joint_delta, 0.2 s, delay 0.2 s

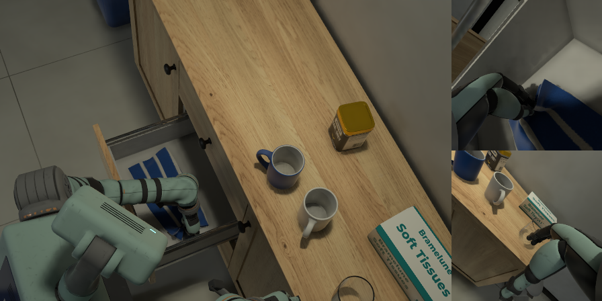R joints 125 83 -68 137 -128 108 -131, 469 -162 951, 0 0 -100, 100 0 0, 81, tips 13 -10 103, 18 89 104, 3 90 105. L joints 31 20 -11 65 67 -79 -60, 468 229 369, -3 24 -97, -10 96 24, 0, tips 8 -37 104, 18 -42 104, 2 -48 106. Torso joints 78. Camera 208 -305 2200, 23 36 -90, 91 -40 8

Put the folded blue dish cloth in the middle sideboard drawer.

L499500500501500500500525t505516500i499484501m502491499
